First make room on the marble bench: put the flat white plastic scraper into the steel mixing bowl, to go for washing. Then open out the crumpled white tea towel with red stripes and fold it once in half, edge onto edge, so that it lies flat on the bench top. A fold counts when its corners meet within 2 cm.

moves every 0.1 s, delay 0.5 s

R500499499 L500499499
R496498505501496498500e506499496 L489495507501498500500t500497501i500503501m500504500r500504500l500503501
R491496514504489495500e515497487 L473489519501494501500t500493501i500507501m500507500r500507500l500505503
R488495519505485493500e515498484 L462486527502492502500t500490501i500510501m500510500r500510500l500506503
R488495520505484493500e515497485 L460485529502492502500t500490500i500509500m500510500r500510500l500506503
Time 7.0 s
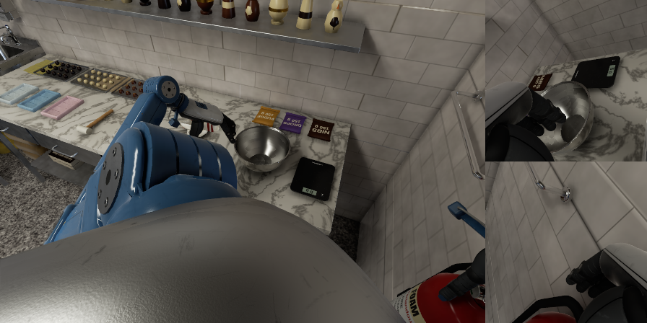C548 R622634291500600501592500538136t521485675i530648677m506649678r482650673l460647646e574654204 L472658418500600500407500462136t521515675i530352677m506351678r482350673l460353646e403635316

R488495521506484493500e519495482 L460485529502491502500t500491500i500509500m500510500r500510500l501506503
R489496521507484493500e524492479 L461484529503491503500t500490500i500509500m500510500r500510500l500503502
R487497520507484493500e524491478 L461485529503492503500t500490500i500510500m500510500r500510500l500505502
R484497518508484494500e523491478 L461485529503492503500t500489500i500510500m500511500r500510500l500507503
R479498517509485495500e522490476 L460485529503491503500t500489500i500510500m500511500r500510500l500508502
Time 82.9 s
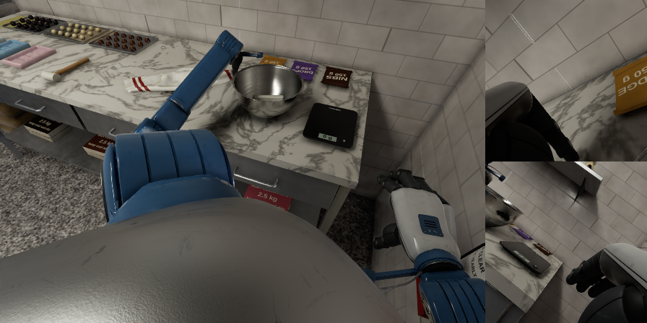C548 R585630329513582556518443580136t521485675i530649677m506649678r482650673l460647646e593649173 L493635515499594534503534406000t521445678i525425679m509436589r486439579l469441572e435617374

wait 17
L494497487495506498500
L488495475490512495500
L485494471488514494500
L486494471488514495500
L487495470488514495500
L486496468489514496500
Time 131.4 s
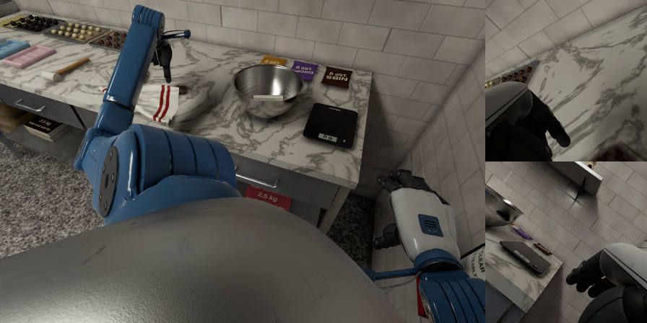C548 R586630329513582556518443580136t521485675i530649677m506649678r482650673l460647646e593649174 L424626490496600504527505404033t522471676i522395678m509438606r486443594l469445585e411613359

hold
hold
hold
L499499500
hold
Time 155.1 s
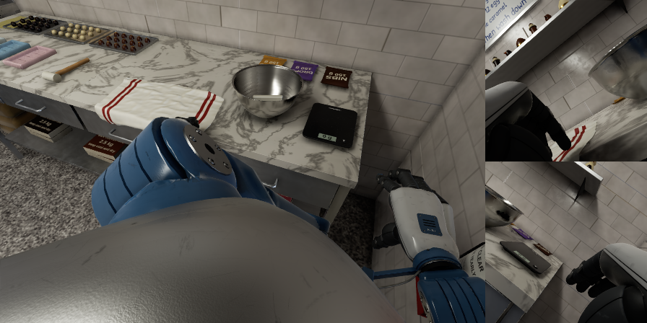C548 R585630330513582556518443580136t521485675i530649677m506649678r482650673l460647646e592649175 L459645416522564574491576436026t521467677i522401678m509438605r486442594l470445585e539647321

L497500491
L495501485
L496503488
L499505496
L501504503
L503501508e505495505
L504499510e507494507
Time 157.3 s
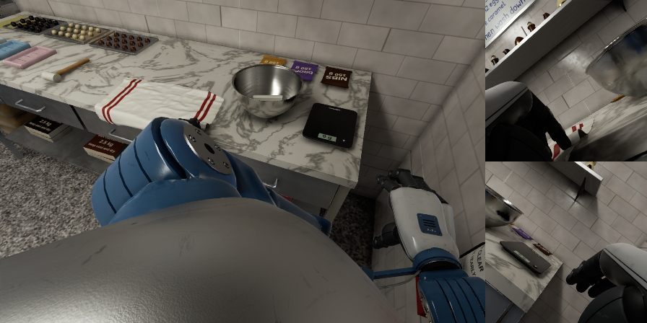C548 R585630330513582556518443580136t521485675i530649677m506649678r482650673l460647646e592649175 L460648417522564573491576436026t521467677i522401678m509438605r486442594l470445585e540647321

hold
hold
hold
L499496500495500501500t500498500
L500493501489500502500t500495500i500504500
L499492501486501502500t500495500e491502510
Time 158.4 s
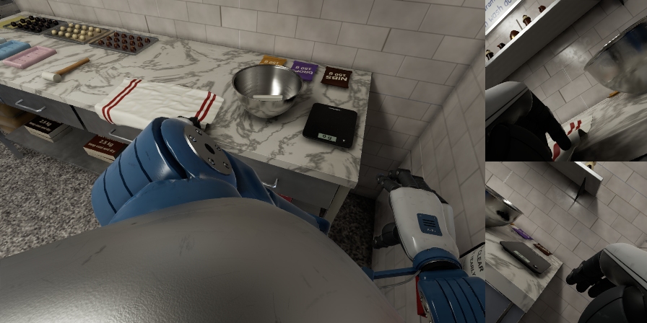C548 R585630330513582556518443580136t521485675i530649677m506649678r482650673l460647646e592649175 L460647418521570568490571430023t521464677i522401678m509438605r486442594l470445585e539647322

L500495501492501502500t501489497i501511497m500500496r500500496l500500497
L499498500497500500500t501486496i502514496m500500495l501499496
L499499499t501492498i501508498m500500495r500500496l501499496
L500500499t500498500i499499500m500500495r500500496l501499496
Li499497501m500500496r500500496
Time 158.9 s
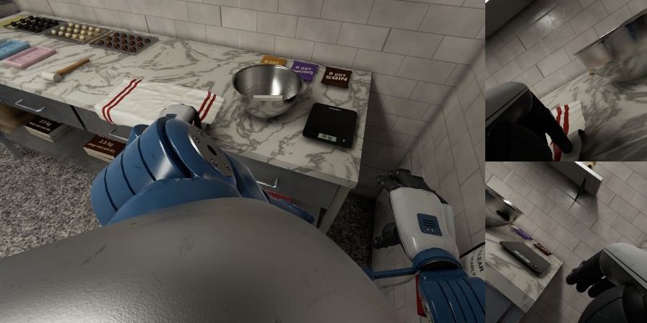C548 R585630330513582556518443580136t521485675i530649677m506649678r482650673l460647646e592650175 L459644418519588544484547413015t522459677i522406678m509438605r486442594l470445585e530649330

Lt500498500i499498501m500499497r499499497l500499498
Lm500499498r499499497l500499498
Li500501500m500499498l500499498
Lm500500499r500499498
L500499498503501499500t501496499i500502500r500499500l500500501
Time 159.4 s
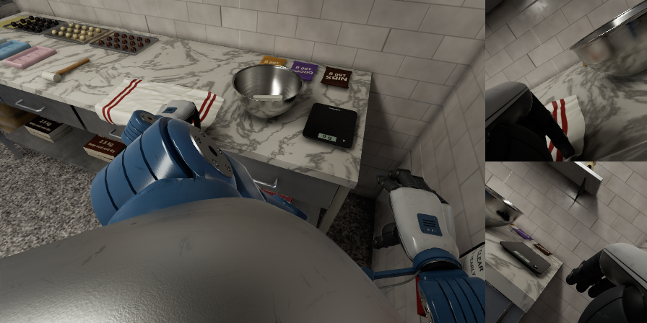C548 R585630330513582556518443580136t521485675i530649677m506649678r482650673l460647646e593650175 L459643418518591537483540410004t522452675i523416676m509438598r486442588l470444579e527650333

L499496496506502499500m500501502
L498495495507502499500r500500502l501501502
L497495495505502499500i500501500m500500502
L497497496504502499500t500497500
L498498497503501499500t500498500i500502500m500500501
L498499497t500497499i500503499
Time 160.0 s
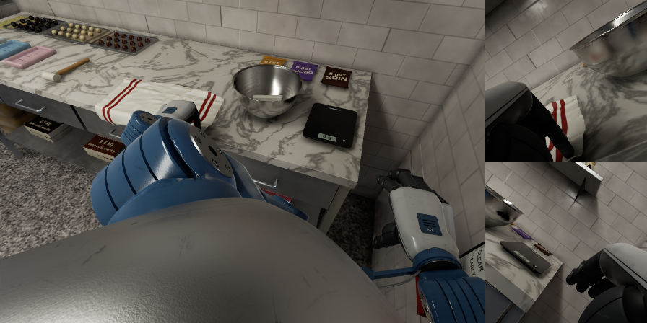C548 R585630330513582556518443580136t521485675i530649677m506649678r482650673l460647646e593649175 L459643418519591538483541410005t521452676i523415677m509437594r486441584l469442576e527650332

Lt499503501i499498501m499500509r500501508l500501507
Lt499501502i499500502
Lr500501505
Lt500497501i501505500
Lt500495500i501507500
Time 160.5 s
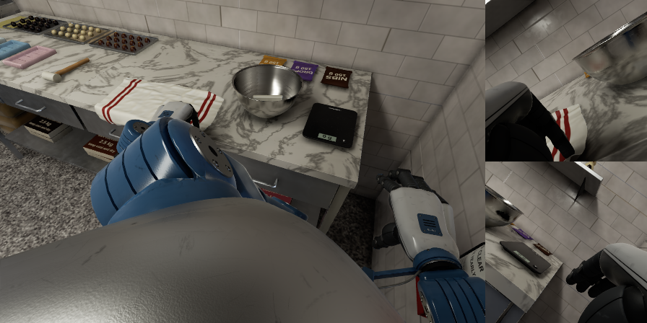C548 R585630330513582556518443580136t521485675i530649677m506649678r482650673l460647646e593649174 L459641417521587545480549415000t522448675i523416677m509438597r486441586l470443578e526650331

Lt500494500i501507500
Lt500499500i501507500
Li501507499
Lt500497499i500504499
Lt501490497i501508497m500500498r500500498l501500498
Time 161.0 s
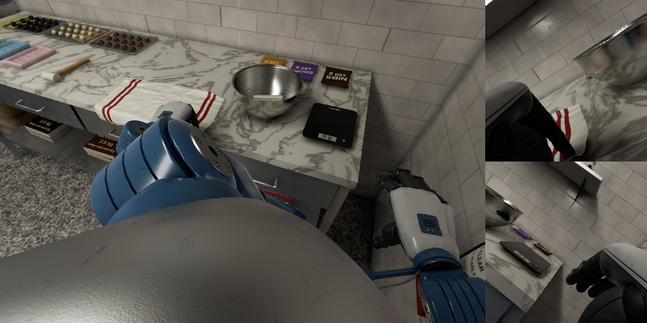C548 R585630330513582556518443580136t521485675i530649677m506649678r482650673l460647646e593649174 L458641416521587545481549415000t521448677i522418679m508438605r486443594l469444585e526650331

Lt501489497m500500496r500500496l501500497
Lt501487497i501507498m501500495r500500496l501500496
Lm501500496r500499497l500499497
Lm500500497r500499497l500499498
Ll500500498
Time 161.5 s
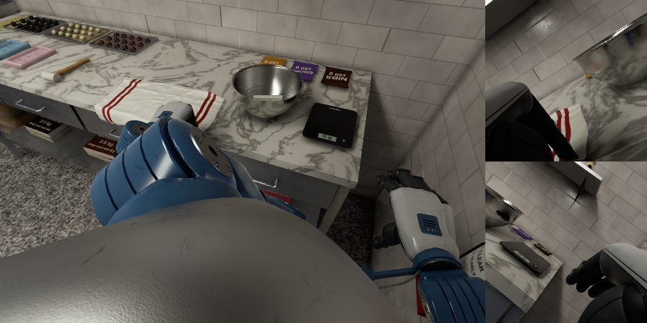C548 R585630330513582556518443580136t521485675i530649677m506649678r482650673l460647646e593649174 L458641416521587545481549415000t521447677i524427678m508438605r486443594l469444585e526650331

hold
Lm500500499
hold
hold
hold
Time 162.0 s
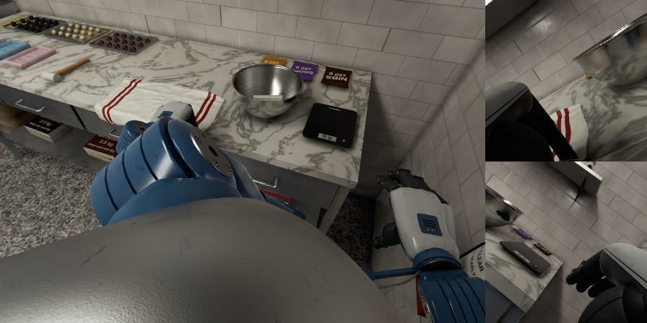C548 R585630330513582556518443580136t521485675i530649677m506649678r482650673l460647646e593649175 L458641416521587545481549415000t521446678i523426679m509438599r486442588l470443580e526650331

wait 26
L499499497t501492497i501505498m500500501
L498499495t500505499i499492501m500500503r499500503l501500502
L497498493t500519499i498476501m500500506r500501504l500500504
L497498493t500522499i498476500m500500506r500502504
L497498494i499478498m500500503r500500503l500500503
L497498494m500500502r500499502
L497496494r500499502l501501501
L498493495499501500500l501501501
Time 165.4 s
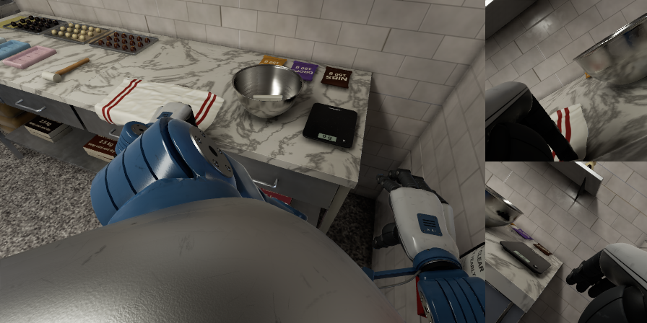C548 R585630330513582556518443580136t521485675i530649677m506649678r482650673l460647646e593649174 L458641415521587545481549415000t521449677i523425679m509438600r486443589l470444580e526651331

L499485498497502500500
L500477503496503501500e484498520
L502473515493504501500e473499524
L505474528491506501500e454506519
L508478540489508501500e437511514
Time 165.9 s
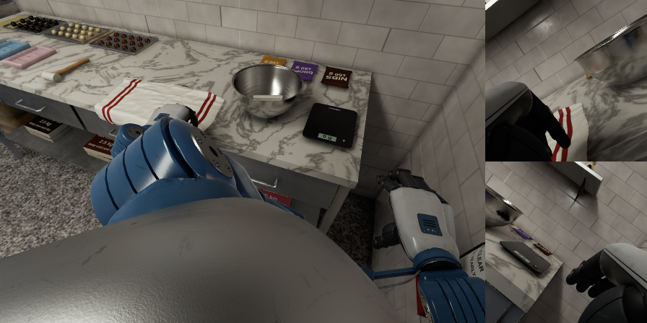C548 R585630330513582556518443580136t521485675i530649677m506649678r482650673l460647646e593649174 L457640412521587545481549415031t521470676i522397678m509438606r486443594l470444584e525651331

L510483547489509502500e427508514
L511488551489508502500e426501516
L512492552490508501500e428494518
L513497552491507500500e432487518
L512502552492507500500e436482518
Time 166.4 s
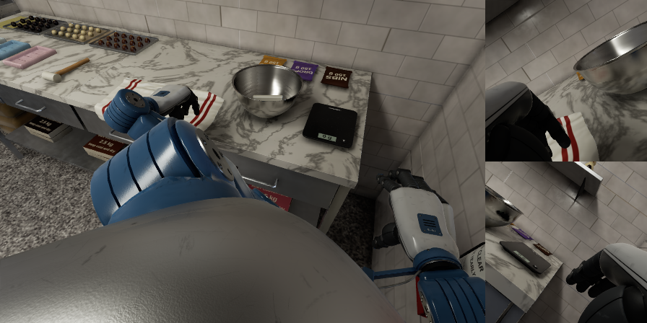C548 R585630330513582556518443580136t521485675i530649677m506649678r482650673l460647646e592649175 L458629421522592532473537411032t521470676i522397678m509438606r486443594l470445585e511652340

L512507550493506500500e441478517
L511511545494505500500e449476516
L508517534497503499500e471484510
L505522522499502499500
L503524510
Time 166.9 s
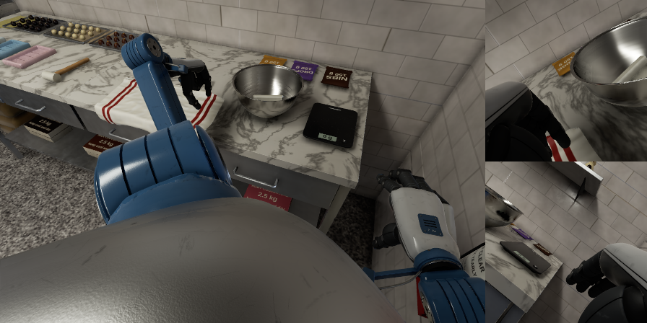C548 R585630329513582556518443580136t521485675i530649677m506649678r482650673l460647646e593649174 L466626447521598505457513411032t521470676i522397678m509438606r486443594l470445585e471651350

L501521503
L499515499
L499507498
hold
hold
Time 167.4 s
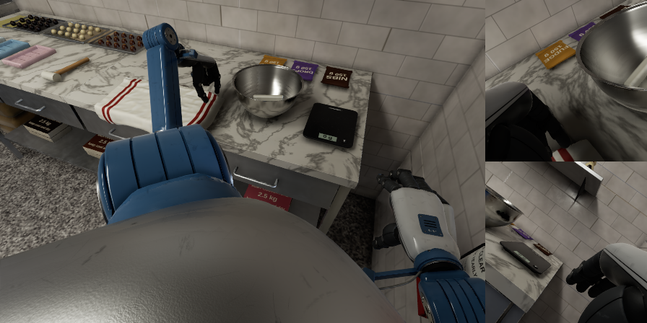C548 R585630329513582556518443580136t521485675i530649677m506649678r482650673l460647646e593649174 L470635465519598490449501414031t521470676i522397678m509438606r486443594l470445585e449639359

Lt500501501
Lt500502501
Lt500500501i500502500
L500503499501500498500t500496500i500506500
L500503498503499498500t500495500
Lt500494500i499506500
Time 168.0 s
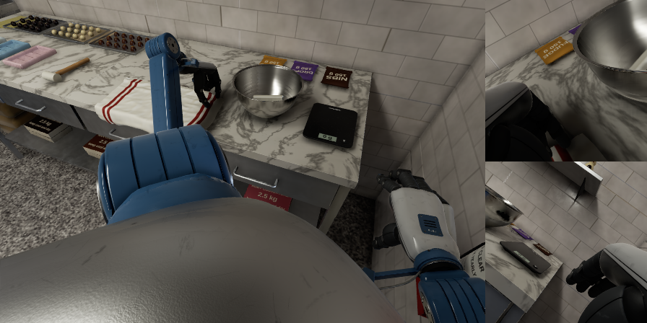C548 R585630329513582556518443580136t521485675i530649677m506649678r482650673l460647646e593649174 L470640466519598492450503414031t521469676i522397678m509438606r486443594l470445585e450642356

L500504499i499506500
Lt500494500i500506500
Lt500494500i501507500
Lt500493499i501507499
Lt499493499i500507499
Lt499493500i500506500
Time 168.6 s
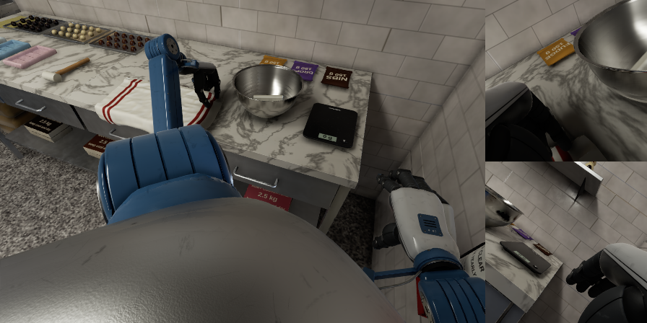C548 R585630330513582556518443580136t521485675i530649677m506649678r482650673l460647646e593649174 L470640466520598494450505413026t522467677i522403678m509438606r486443594l470445585e450643356

Lt499495500
Lt499494500i500505500
Lt499493499i501506500
Lt499493499i501506500
Lt499493500i501506500
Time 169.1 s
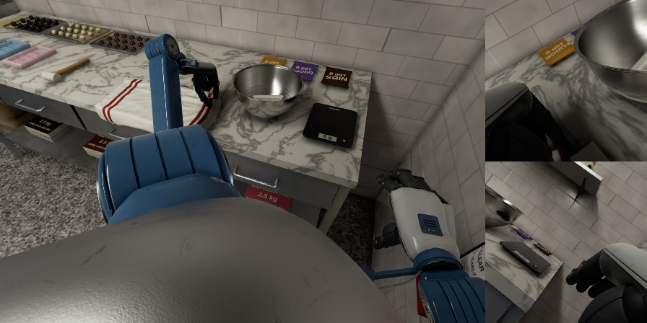C548 R585630330513582556518443580136t521485675i530649677m506649678r482650673l460647646e593649174 L470640466520598494450505413015t522462677i522413678m509438606r486443594l470445585e450643356

L500503499t499495500i500506500
Lt499495500i501506499
Lt499494500i501505499
Lt499494499
Lt499493499
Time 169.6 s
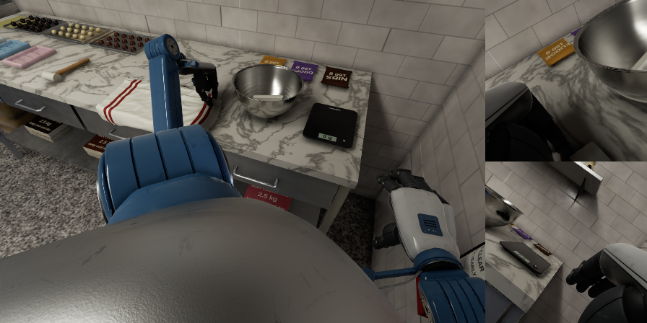C548 R585630330513582556518443580136t521485675i530649677m506649678r482650673l460647646e593649174 L470640466520598494450505413004t522455677i523422679m509438606r486443594l470445585e450643356

Lt499492499
Lt499494499i500504499m500500499r500500499
Lt500490497i502510497m500500496r500500497l500499497
Lt500486495i502515495m500501495r500500496l501500496
Lm500500495r500500496l501499496
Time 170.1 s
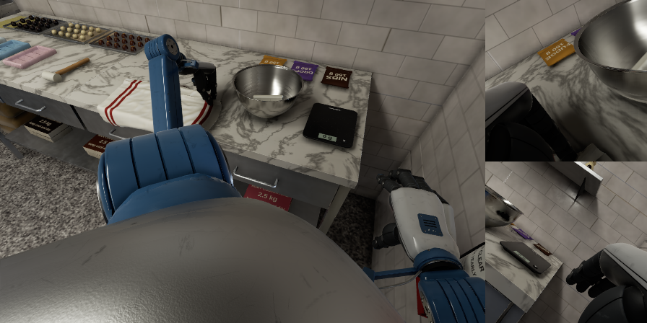C548 R585630330513582556518443580136t521485675i530649677m506649678r482650673l460647646e593649174 L470640466520598495450505413000t522449677i524427678m509438606r486443594l470445585e450643355

L500503499500500499500m500500495r500500496l501499496
Lm500500496r500500496l501499496
Lm500500496r499499496l500499497
Lm500500496r499499496l500500497
Lm500500496r500499496l500499497
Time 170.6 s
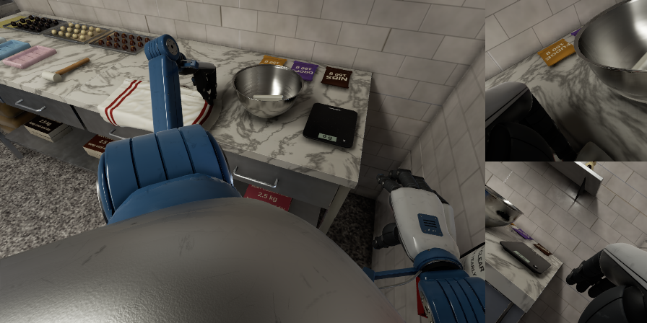C548 R585630330513582556518443580136t521485675i530649677m506649678r482650673l460647646e593649174 L470640466520598495450506413000t522448677i524428678m509438601r486443590l470444581e450643355

Lm500500496r500499496l500499497
Lm500499496l500499497
Lr499498498l500499498
Lm500498498
Lr499498499
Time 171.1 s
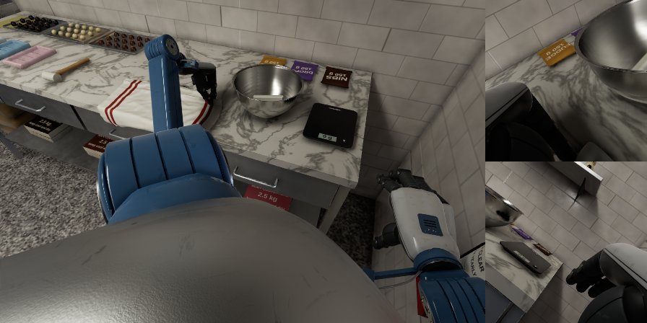C548 R585630330513582556518443580136t521485675i530649677m506649678r482650673l460647646e593649174 L470640467520598495450506413000t522449677i524428678m509438594r486443584l470443576e450643355

Lr500498499
hold
hold
hold
hold
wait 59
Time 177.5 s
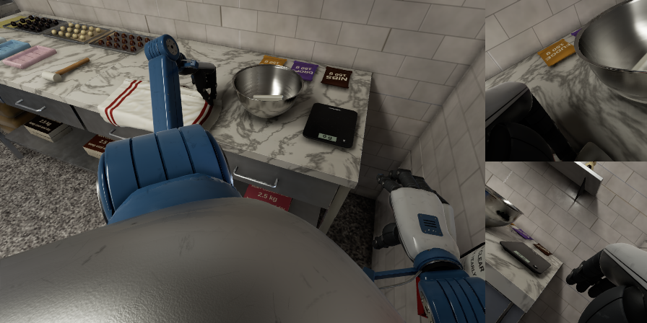C548 R585630330513582556518443580136t521485675i530649677m506649678r482650673l460647646e593649174 L470640466520598495451506413000t522448677i524428678m509436589r486439579l469441572e450643355

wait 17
L500495500505499497500
L501488502509497496500
L502485503512496495500
L503487504514496494500t501487496i502512496
L503492506515496494500t501486496i502513496
L503495508515495494500t501485495i502513495
L504497508515494493500
L504497508516494493500t501485496
L504497507516495493500
